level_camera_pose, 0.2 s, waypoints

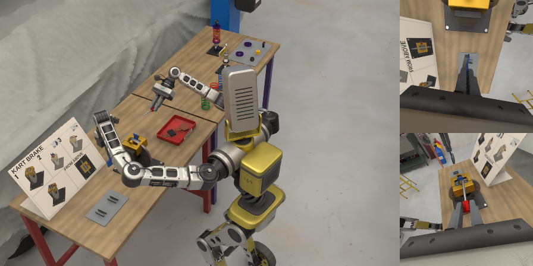R -257 1320 1629, -51 56 -65, -79 0 61, 16. L -432 1334 1324, 0 100 0, 78 0 -62, 4. Base. Camera 1597, -1 68 74, 100 2 0
R436830657449556435421500561016 L392834581500600500578500438004 B500500500

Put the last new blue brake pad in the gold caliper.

R436830657449556435421500561000 L394830585500600500567500426000
